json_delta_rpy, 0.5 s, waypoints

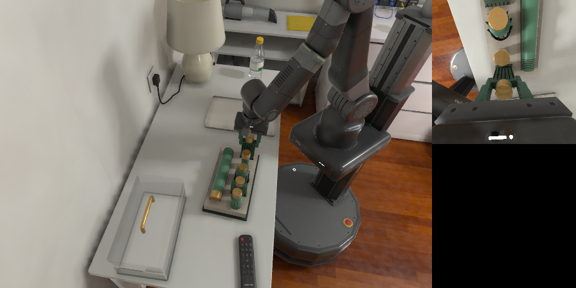R 376 -133 119, 0 0 -100, 67 -75 0, 49. Base. Camera 866 370 945, -36 -52 -77, -83 56 1

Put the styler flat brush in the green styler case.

{"arm": {"position": {"x": -0.2, "y": -0.5, "z": -12.8}, "grip": 0.35}}
